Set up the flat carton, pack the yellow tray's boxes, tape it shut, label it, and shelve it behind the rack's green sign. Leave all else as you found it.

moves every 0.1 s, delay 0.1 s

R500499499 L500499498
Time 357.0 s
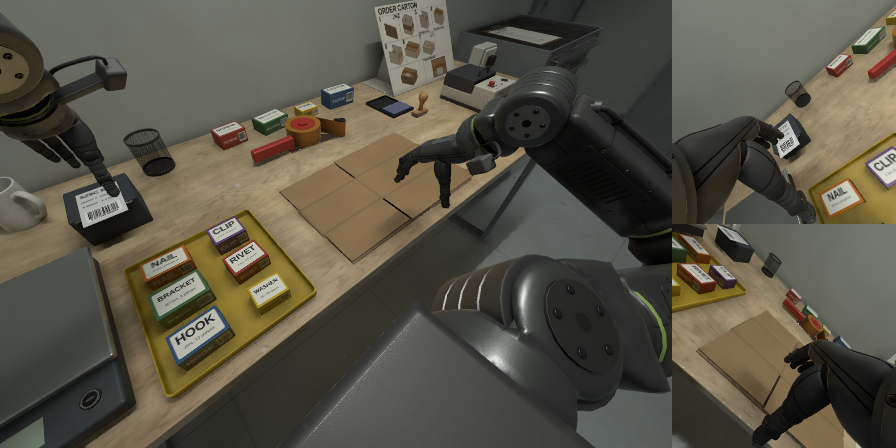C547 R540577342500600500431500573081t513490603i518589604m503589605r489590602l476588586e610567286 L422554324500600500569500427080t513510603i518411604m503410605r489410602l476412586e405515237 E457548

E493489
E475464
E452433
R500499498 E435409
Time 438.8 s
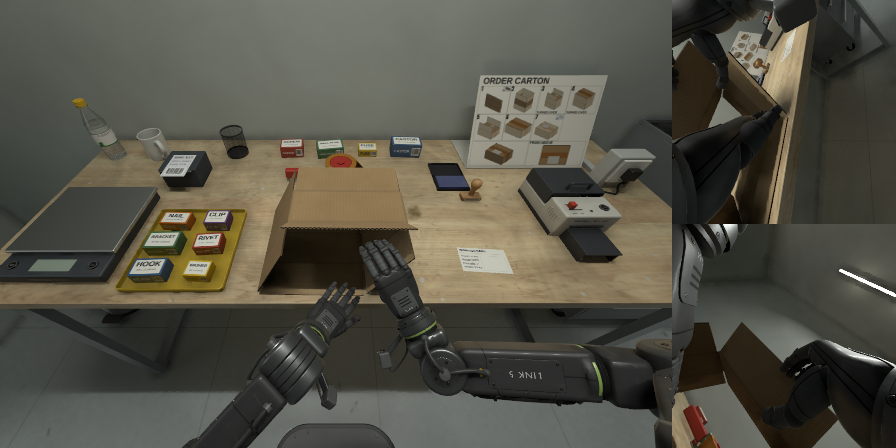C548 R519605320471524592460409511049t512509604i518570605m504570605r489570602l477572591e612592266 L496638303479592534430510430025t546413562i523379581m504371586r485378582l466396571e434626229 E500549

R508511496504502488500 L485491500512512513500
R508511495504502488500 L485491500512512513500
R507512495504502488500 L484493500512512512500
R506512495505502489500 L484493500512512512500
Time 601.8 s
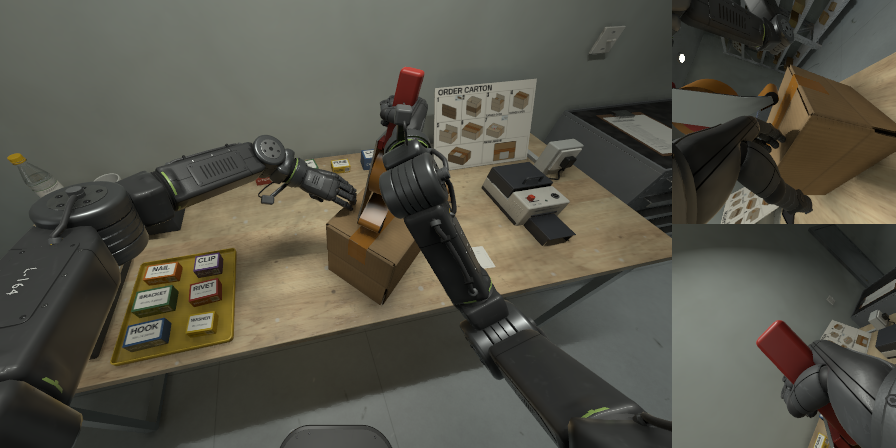C548 R522548365443495582582492556000t513547584i518529566m503525565r494518563l486522572e568608286 L501613368536586537412517545072t513503604i518418605m503418605r489418603l477418589e424564307 E500549

hold
R501498500 L497503500
R500496500 L490496498501499502500
R499494500 L480486496501499500500
R499491499 L470475493501499499500i503509501e472486490
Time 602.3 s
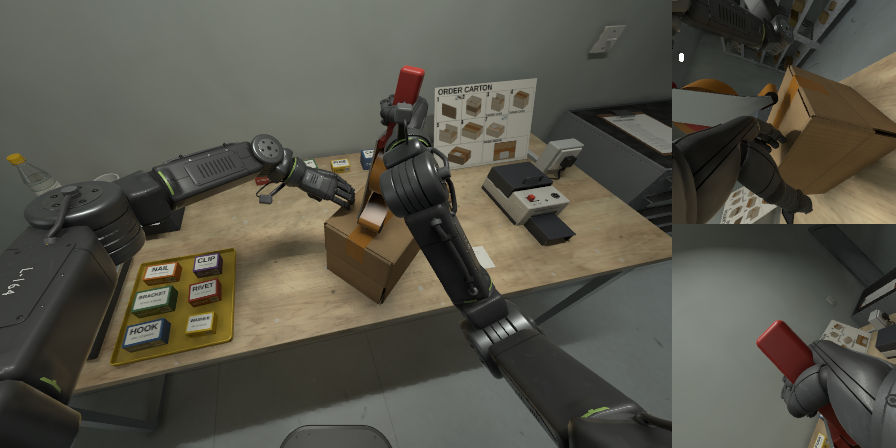C548 R522548365443495582582493556000t513547584i518529566m503525565r494518563l486522572e567608285 L498612368535586538412516544069t513503604i519425606m503418605r489418603l477418589e420563305 E500549

R498489497 L462467491502499497500i500503500
R499488496 L458465488501499495500i498492499
R499489497 L456467485501499493500i497490499
R499489499 L455471484500498491500e462496475
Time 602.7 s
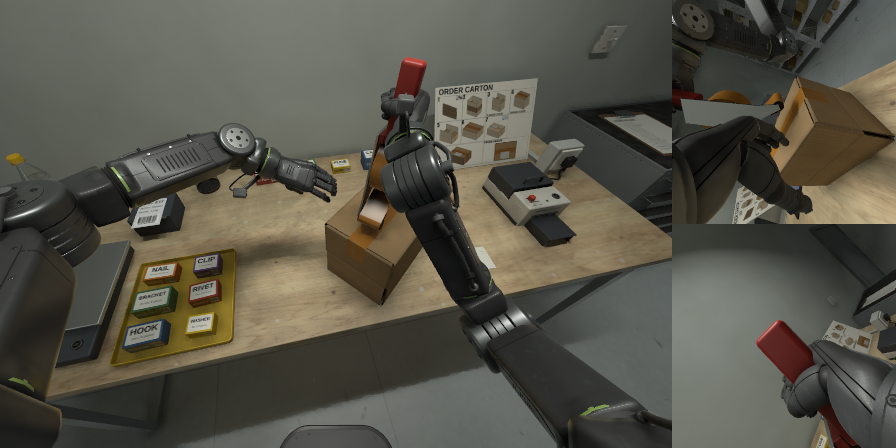C548 R522544365443495582582492556000t513547584i518529566m503525565r494518563l486522572e567606287 L486602365539583540412520543070t513503604i519423606m503418605r489418603l477418589e408559299 E500549

R498489501 L455473482500498490500
R497488502 L456475478500498489500
R496489502 L456477473500498489500i500499500e463508464
R495489503e496492511 L457479470500498489500
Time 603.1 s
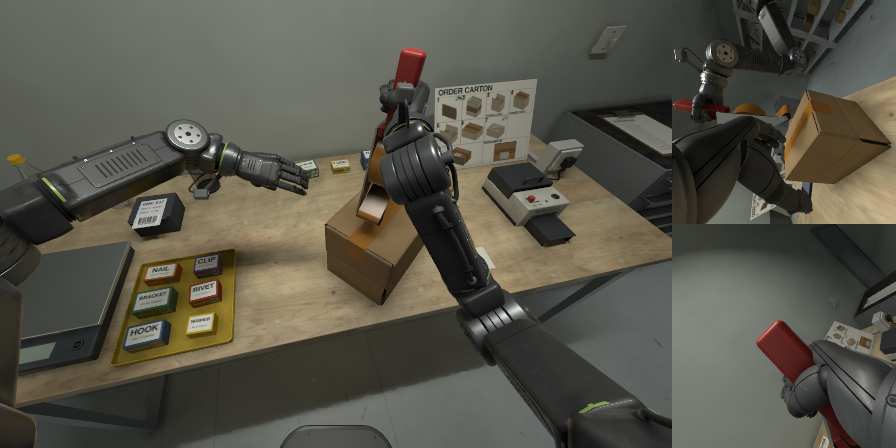C548 R521541366443495582582492556000t513547584i518529566m503525565r494518563l486522572e565604289 L472594358547578541414530541072t513503604i518419606m503418605r489418603l477418589e395560288 E500549

R495490502 L456481467500498489500
R496491502 L454484466500498489500e469509455
R498494500 L457487467500498490500
L465490471500498492500
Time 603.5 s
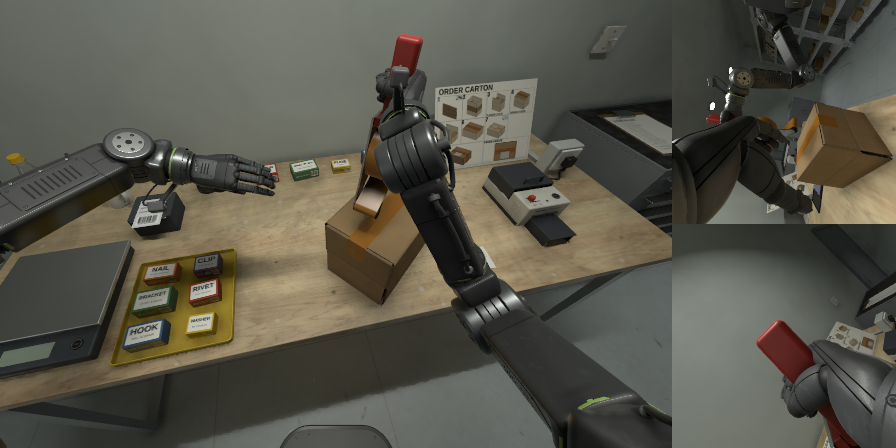C548 R519538367443495582582492556000t513547584i518529566m503525565r494518563l486522572e564602292 L457587348555572543417540538072t513503604i518418606m503418605r489418603l477418589e384562273 E500549

L478492478500499494500
L489495487
R502499499
hold
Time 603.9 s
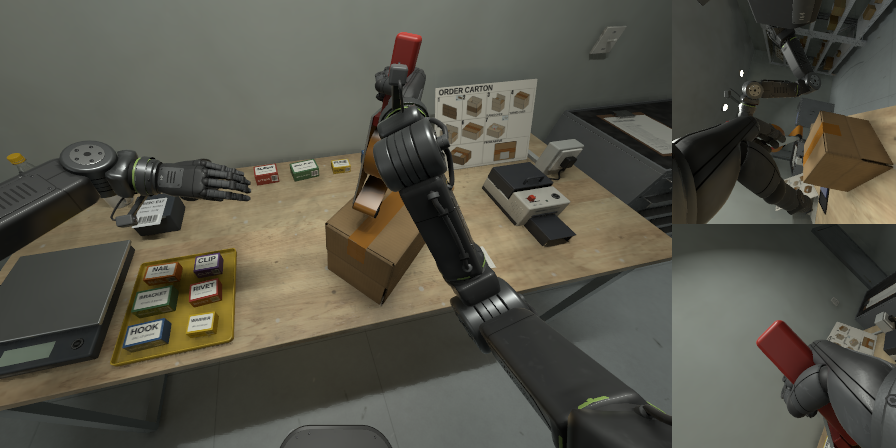C548 R519538367443495582582492556000t513547584i518529566m503525565r494518563l486522572e564602292 L451585343558569544419545538072t513503604i518418606m503418605r489418603l477418589e381561266 E500549

hold
hold
hold
hold
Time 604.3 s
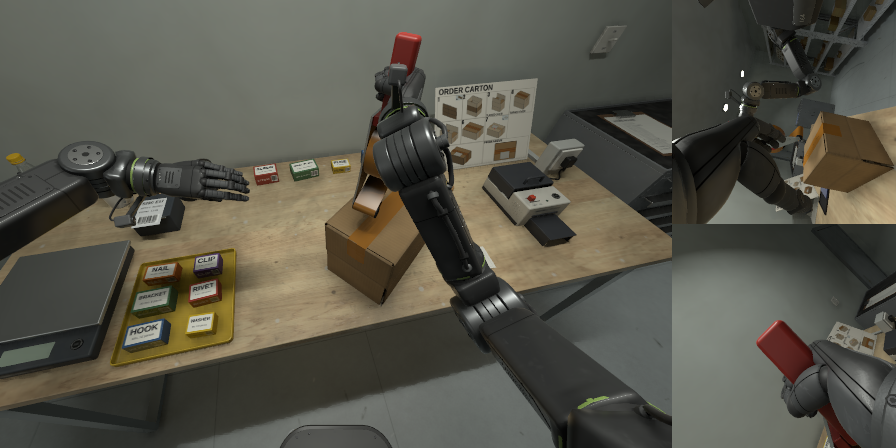C548 R519538367443495582582492556000t513547584i518529566m503525565r494518563l486522572e564602292 L451585343558569543419545538072t513503604i518418606m503418605r489418603l477418589e380561266 E500549

R502498497 L502500498
R502498497 L503500498
R502498497
hold
L502499498
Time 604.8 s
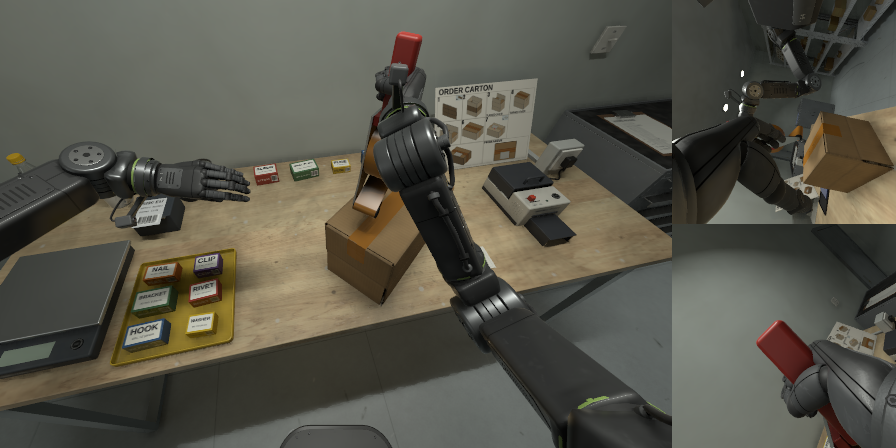C548 R519538367443495582582492556000t513547584i518529566m503525565r494518563l486522572e564602292 L452586343558569543419545538072t513503604i518418606m503418605r489418603l477418589e380562266 E500549

hold
R502499498
hold
B500502500
B501508501
B503516502
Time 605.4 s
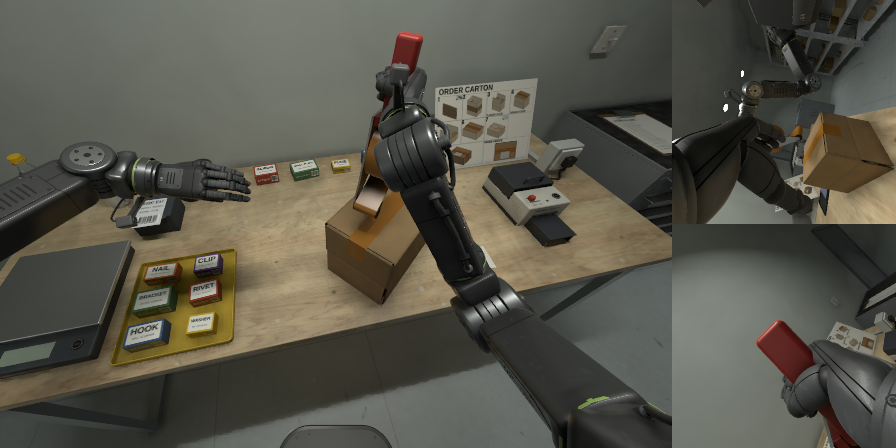C548 R519538367443495582582493556000t513547584i518529566m503525565r494518563l486522572e563602292 L451585343558569543419544538072t513503604i518418606m503418605r489418603l477418589e379562266 E500549

R497498498500500499500 B504525502
B505533503
B507540504
B508546504
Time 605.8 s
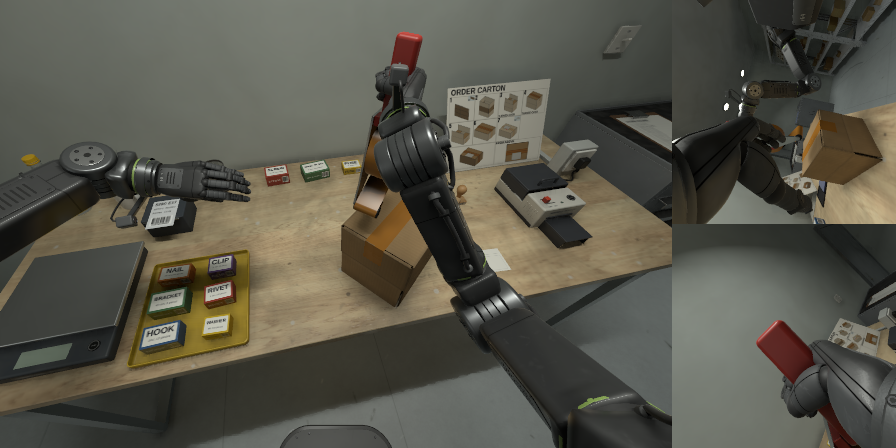C548 R519538367443495582582492556000t513547584i518529566m503525565r494518563l486522572e563602292 L451586343558569543419545538072t513503604i518418606m503418605r489418603l477418589e380562266 E500549

R499499499 B508551505
B509556505
B510559506
B510562506
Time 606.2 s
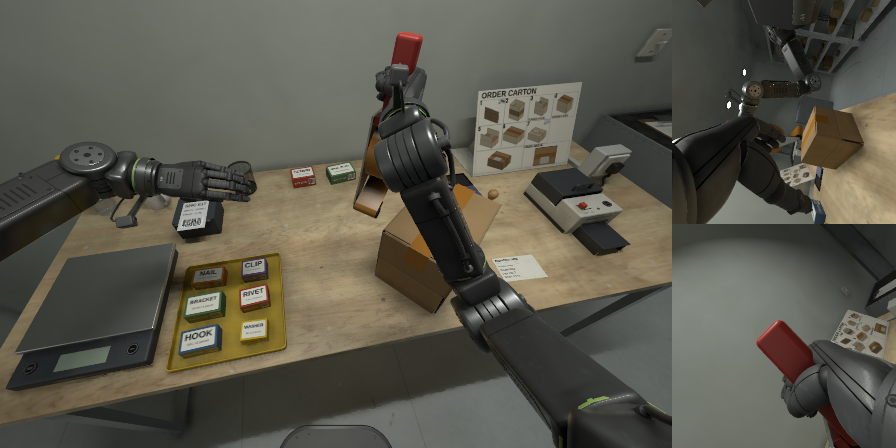C548 R519538367443495582582492556000t513547584i518529566m503525565r494518563l486522572e563602292 L452585343558569543419545538072t513503604i518418606m503418605r489418603l477418589e380562266 E500549

B510563506
B510563506
B510562506
B510560506
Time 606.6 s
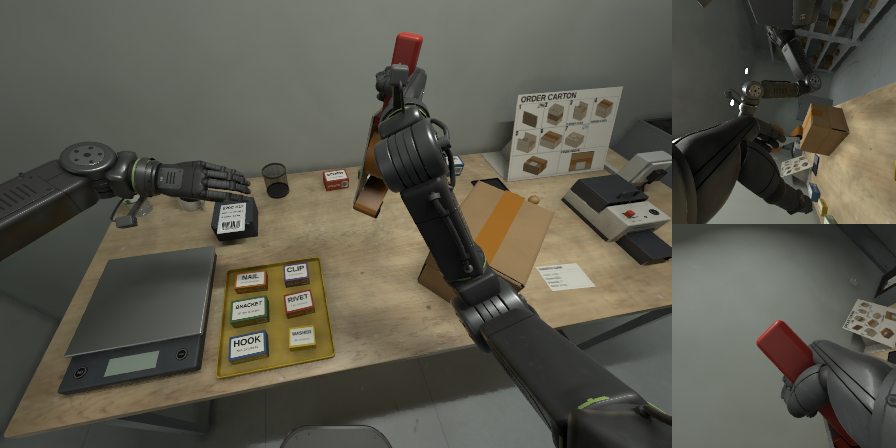C548 R519538367443495582582492556000t513547584i518529566m503525565r494518563l486522572e564602292 L452586343558569543419545538072t513503604i518418606m503418605r489418603l477418589e381562266 E500549

B510557505
B509552505
B507547504
B506541504
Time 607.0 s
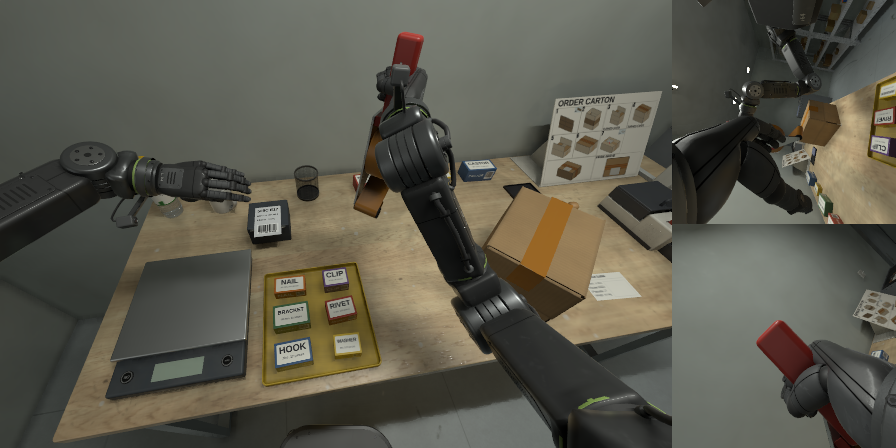C548 R520538367443495582582492556000t513547584i518529566m503525565r494518563l486522572e565602292 L452586343558569543419545538072t513503604i518418606m503418605r489418603l477418589e381561266 E500549

B506534503
B505526503
B503518502
B501510501
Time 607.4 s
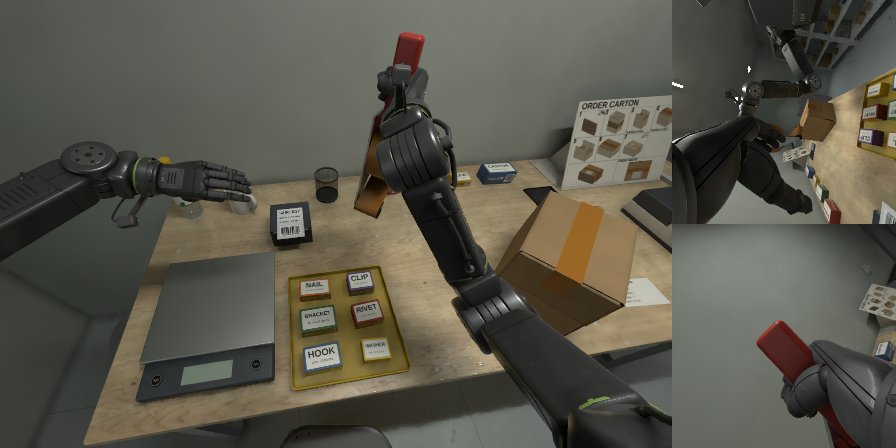C548 R520538367443495582582492556000t513547584i518529566m503525565r494518563l486522572e566602292 L453586343558569543419545538072t513503604i518418606m503418605r489418603l477418589e382561266 E500549

hold
hold
hold
hold
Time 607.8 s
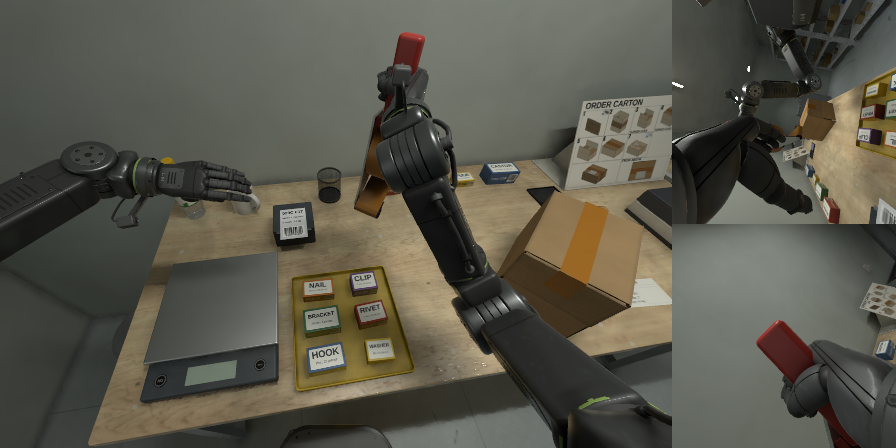C548 R519538367443495582582492556000t513547584i518529566m503525565r494518563l486522572e564602292 L452585343558569543419545538072t513503604i518418606m503418605r489418603l477418589e380562267 E500549

hold
R498504501499498497500
R499510503498496495500
R499520505497493492500
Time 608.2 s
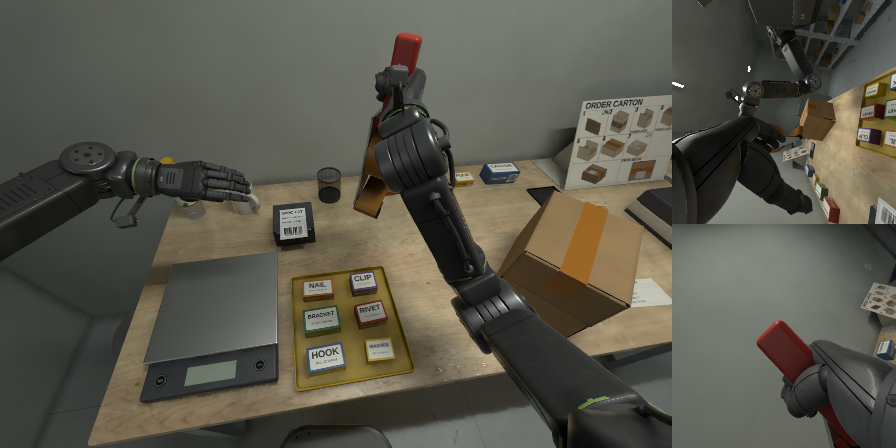C548 R519540367442497581581490558000t513547584i518529566m503525565r494518563l486522572e565602292 L452586343558569543419545538072t513503604i518418606m503418605r489418603l477418589e381562266 E500549

R498527508496491489500
R497533509495489487500e526501492
R496534510495489486500
R496536509495488486500
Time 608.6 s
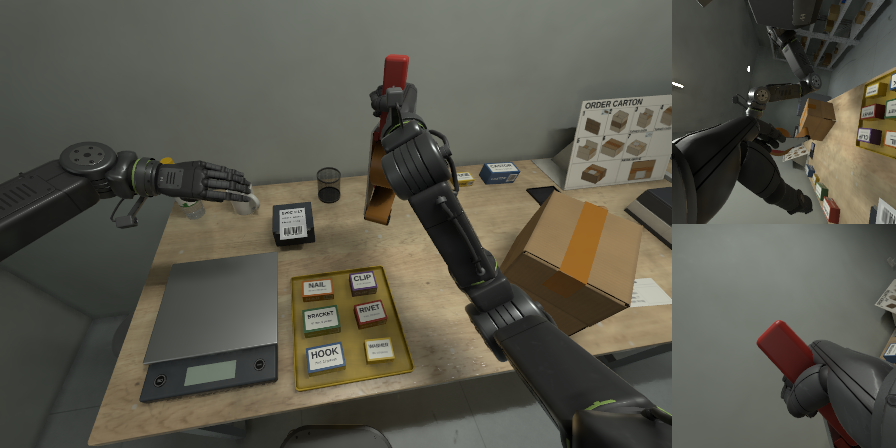C548 R517550371434508575573483567000t513547584i518529566m503525565r494518562l486522571e572603289 L452586343558569543419545538072t513503604i518418606m503418605r489418603l477418589e380562266 E500549

R495537509495488485500e527495494
R497537509495488485500
R500537510495489485500
R501536511495489485500e525488499
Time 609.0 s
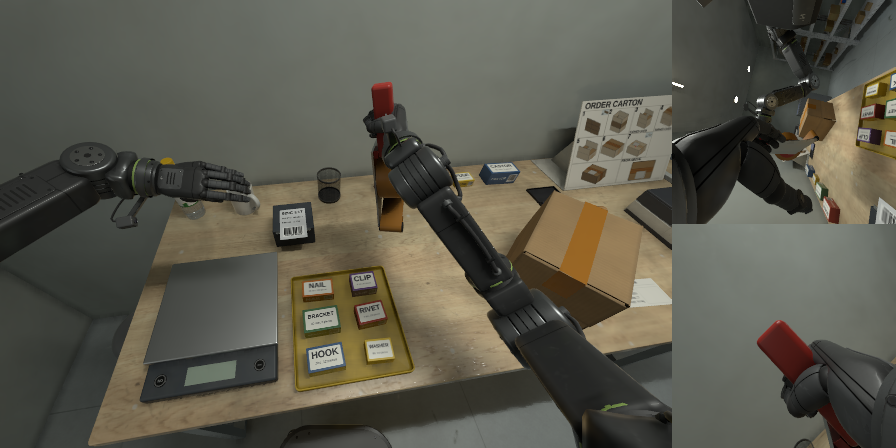C548 R515563374427523565560476576000t513547584i518529566m503525565r494518562l486522571e580602287 L452586343558569543419545538072t513503604i518418606m503418605r489418603l477418589e380562266 E500549

R501536511495489485500
R500536510496489484500
R499538509497490484500
R500538510498490483500e515487503
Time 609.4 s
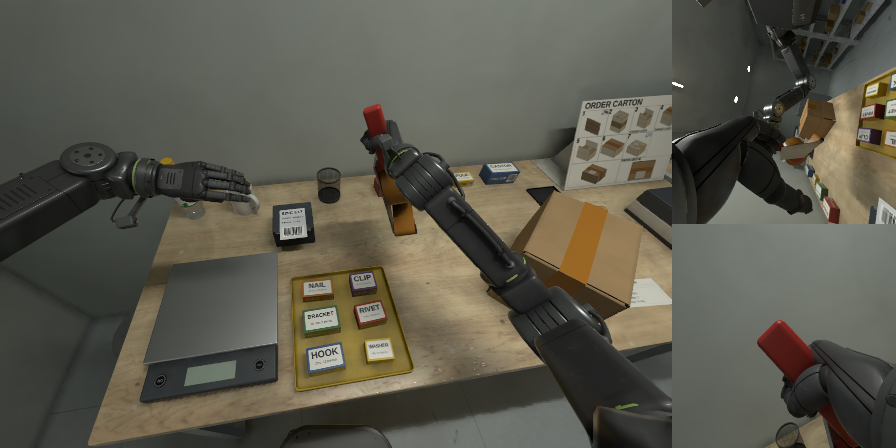C548 R514577378425537554546471584000t513547584i518529566m503525565r494518562l486522571e586599286 L452586343558569543419545538072t513503604i518418606m503418605r489418603l477418589e380562266 E500549

R501539511499490483500
R502539512499491483500e511484507
R501539511499491483500
R501538510499491483500
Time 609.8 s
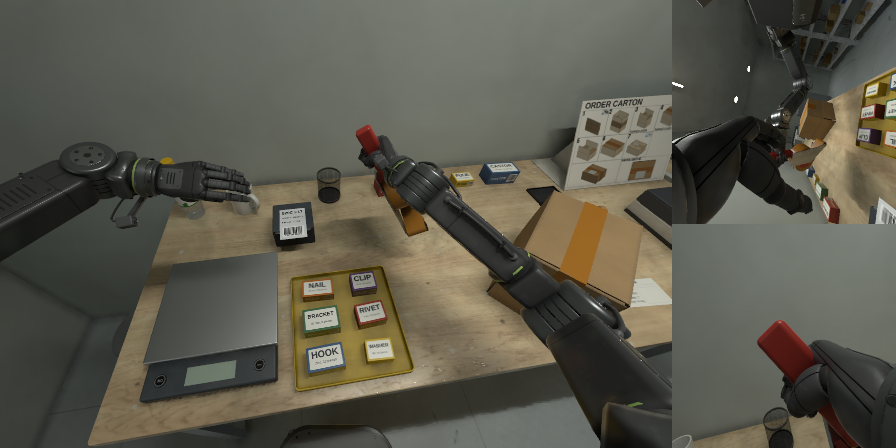C548 R514590382427551546531465588000t513547584i518529566m503525565r494518562l486522571e589595288 L452586343558569543419545538072t513503604i518418606m503418605r489418603l477418589e380562266 E500549

R501537509499490482500
R501538507498490482500
R501539505499491482500
R501540505500492482500
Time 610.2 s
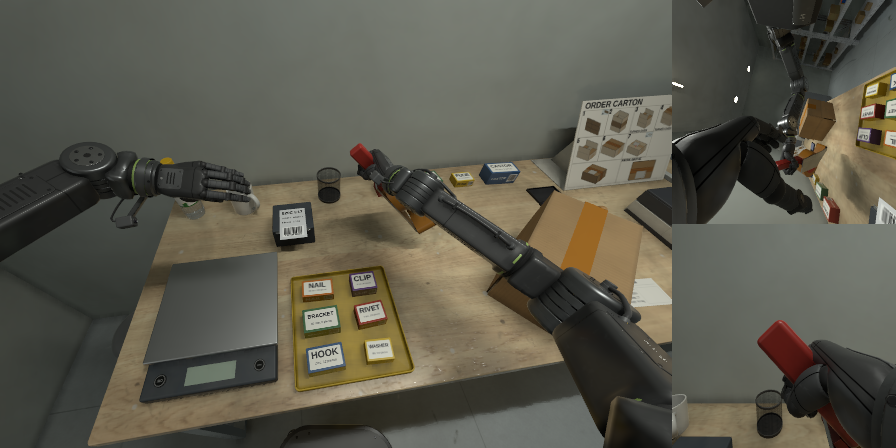C548 R514604385433564537514462591000t513547584i518529566m503525565r494518562l486522571e590591290 L452586343558569543419545538072t513503604i518418606m503418605r489418603l477418589e380562266 E500549

R501541505501493482500e493490511
R501542505502494481500
R501543505502494481500
R502544505502494481500
